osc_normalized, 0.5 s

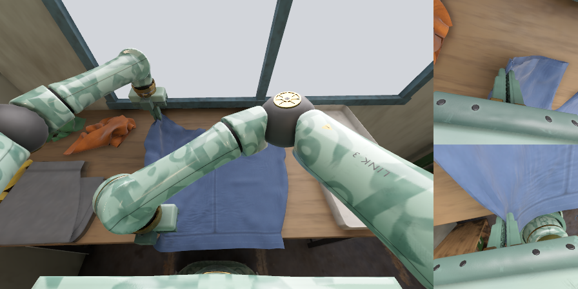R 244 141 860, 0 0 -100, 4 -100 0, 5. L 628 230 897, 9 1 -100, 4 -100 0, 3. Base. Head 0 52. Camera 160 0 1321, 62 0 -79, 0 -100 0

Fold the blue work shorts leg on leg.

[-0.001, -0.006, 0.004, 0.000, 0.000, 0.000, 0.93, 0.003, 0.000, 0.011, 0.000, 0.000, 0.000, 1.00, 0.000, 0.000, 0.000, 0.000, 0.000]
